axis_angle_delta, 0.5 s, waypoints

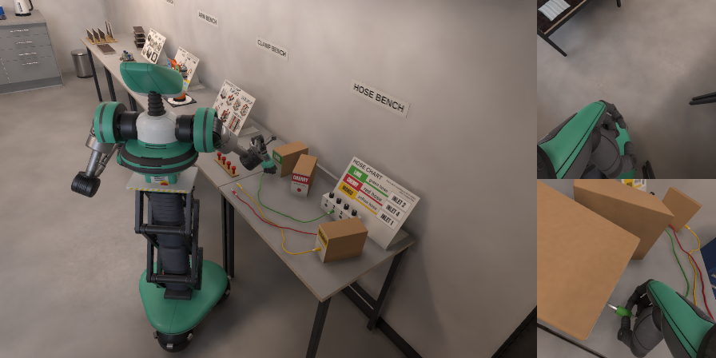R 422 -498 34, 26 -6 -96, -80 -58 -18, 2, tips 17 34 106, 18 57 108, 7 45 63, -10 43 56, -22 42 51. L 290 272 137, 41 -47 -78, 17 -80 57, 14, tips 17 -27 107, 17 -67 108, 7 -44 74, -10 -40 66, -22 -39 59. Base. Camera -1330 -459 1259, 81 -1 -59, 2 -100 6

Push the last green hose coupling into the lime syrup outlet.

right position: 0.2 -0.4 0.0; gripper: 0.0; thumb: 0.2 1.5 -0.7; index: 0.4 -1.6 -1.1; middle: 0.0 0.0 0.0; ring: 0.0 0.0 0.0; little: 0.0 0.0 0.0
left position: 0.0 -0.1 0.0; gripper: 1.3; index: 0.0 0.1 0.0; middle: 0.0 0.0 -0.1; ring: 0.0 0.0 0.0; little: 0.1 -0.1 -0.1
base: 0.0 0.0 0.1
